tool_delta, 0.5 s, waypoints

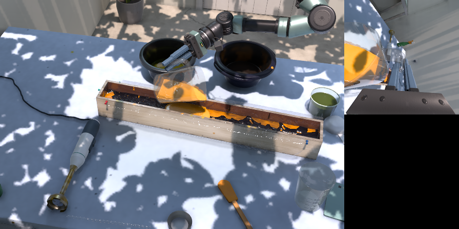R -2 887 1125, -78 29 -56, -41 -90 11, 10. Camera 1143, 1 70 71, 100 -1 0

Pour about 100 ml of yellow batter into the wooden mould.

R506497494498500499490
